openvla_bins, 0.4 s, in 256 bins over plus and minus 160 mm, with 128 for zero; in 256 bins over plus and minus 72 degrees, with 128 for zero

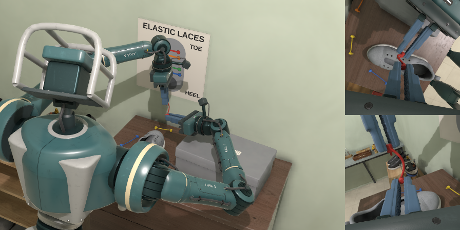R -9 8 1694, -82 -20 53, 57 -37 74, 8. L -26 -54 1667, 7 88 47, -19 48 -86, 8. Base. Camera 1113, 7 -84 -54

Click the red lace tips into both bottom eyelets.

119 139 151 89 137 106 12 104 153 166 112 112 116 12 128 128 128
